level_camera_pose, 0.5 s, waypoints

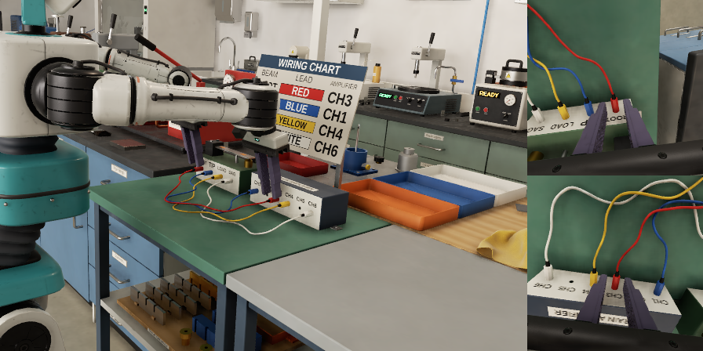R 46 407 1353, 18 97 16, -65 0 76, 30. L -180 405 1621, 19 97 16, -65 0 76, 30. Base. Camera 471, 2 26 97, 100 -6 0
R512602588518597516435500576030 L455601655519597516435500576030 B500500500

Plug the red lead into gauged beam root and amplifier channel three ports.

R502584572519597515435501576080 L441583643519597516435500576100
